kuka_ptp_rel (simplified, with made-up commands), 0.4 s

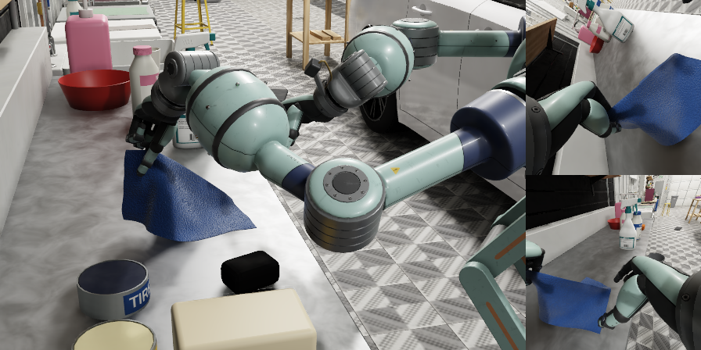R joints 90 -18 -90 83 -140 99 -31, 503 257 1029, 37 46 -80, 78 -63 0, 51, tips 15 2 125, 15 92 125, 6 43 74, -10 40 66. L joints 56 57 -33 91 63 -72 -29, 643 427 1028, 28 33 -90, -78 63 0, 0, tips 14 -34 125, 17 -49 125, 7 -46 62, -11 -44 56. Torso joints 390. Camera -75 1180 1419, 50 -78 -37, -85 -53 -1

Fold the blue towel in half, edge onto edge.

R: PTP_REL {A1 0.00, A2 0.17, A3 0.05, A4 0.27, A5 0.03, A6 0.08, A7 0.07}
R: GRIP(51.1)
L: PTP_REL {A1 0.10, A2 -0.13, A3 -0.09, A4 -0.04, A5 -0.12, A6 -0.08, A7 0.06}
